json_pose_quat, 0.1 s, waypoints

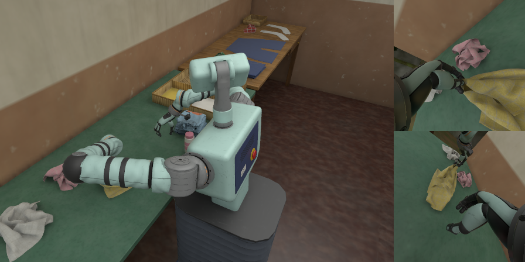R 393 -166 175, 0 0 -100, 73 68 0, 40, tips 13 13 105, 18 65 105, 3 65 105. L 549 150 106, -1 0 -100, -92 -39 0, 0, tips 14 -47 102, 19 -55 105, 4 -30 100. Base. Camera -245 737 1016, 37 -71 -60, -88 -47 2
{"right": {"position": [0.393, -0.166, 0.175], "rotation": [0.001, -0.401, -0.916, 0.000], "gripper": 0.040, "thumb": [0.013, 0.013, 0.105], "index": [0.018, 0.065, 0.105], "middle": [0.003, 0.065, 0.105]}, "left": {"position": [0.549, 0.150, 0.106], "rotation": [0.000, 0.835, -0.551, -0.003], "gripper": 0.000, "thumb": [0.014, -0.047, 0.102], "index": [0.019, -0.055, 0.105], "middle": [0.004, -0.030, 0.100]}, "base": [0.000, 0.000, 0.000]}

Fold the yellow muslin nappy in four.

{"right": {"position": [0.390, -0.154, 0.165], "thumb": [0.012, 0.012, 0.105], "index": [0.018, 0.065, 0.106]}, "left": {"position": [0.558, 0.163, 0.084], "rotation": [0.001, 0.817, -0.576, -0.002], "thumb": [0.017, -0.068, 0.089], "index": [0.017, -0.036, 0.098], "middle": [0.004, -0.029, 0.100]}, "base": [0.000, 0.001, 0.000]}
